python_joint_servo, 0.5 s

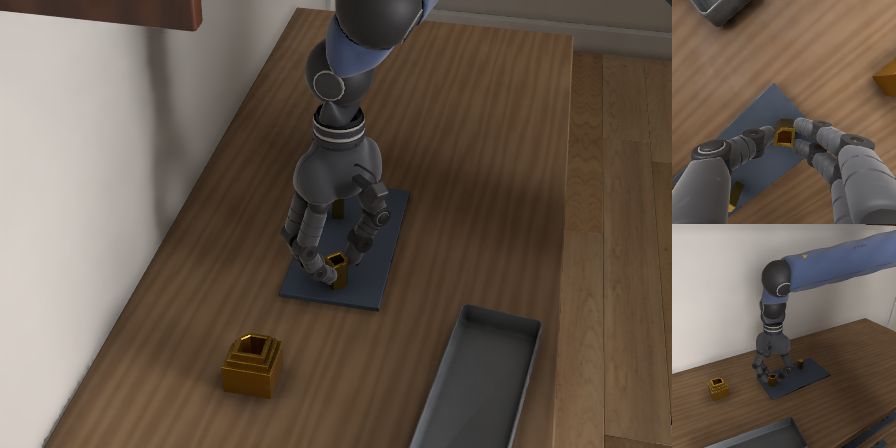R joints 128 34 -119 113 -73 26 128, 699 -168 51, 0 1 -100, 81 59 0, 21, tips 0 -22 176, 15 22 178, -15 21 178. Torso joints 369. Camera 635 784 833, 6 -79 -61, -100 -8 1
arm.servo_j([2.239, 0.598, -2.074, 1.969, -1.267, 0.458, 2.239])
arm.gripper.move(0.021)
arm.move_thumb(0.000, -0.022, 0.176)
arm.move_index(0.015, 0.022, 0.178)
arm.move_middle(-0.015, 0.021, 0.178)
torso.move(0.369)

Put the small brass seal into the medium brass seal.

arm.servo_j([2.244, 0.595, -2.070, 1.964, -1.273, 0.466, 2.236])
arm.gripper.move(0.006)
arm.move_thumb(0.000, -0.011, 0.172)
arm.move_index(0.015, 0.014, 0.175)
arm.move_middle(-0.015, 0.013, 0.175)
